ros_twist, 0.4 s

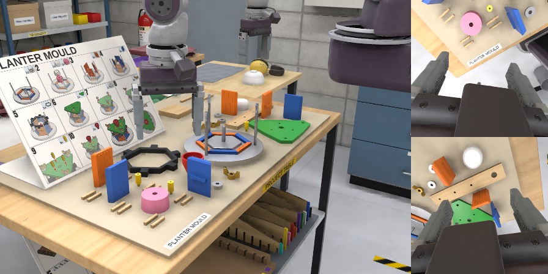R 514 -323 188, 0 0 -100, -25 -97 0, 94. L 362 325 186, 1 0 -100, -71 -70 -1, 94. Base. Camera -88 901 467, 50 -78 -38, -84 -54 0

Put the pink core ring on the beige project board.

right_twist: {linear: {x: 0.001, y: 0.000, z: 0.000}, angular: {x: 0.00, y: 0.00, z: 0.00}}
right_gripper: {position: 0.094}
left_twist: {linear: {x: 0.001, y: 0.001, z: 0.001}, angular: {x: 0.00, y: 0.00, z: 0.00}}
left_gripper: {position: 0.094}
cmd_vel: {linear: {x: 0.000, y: 0.000}, angular: {z: 0.000}}
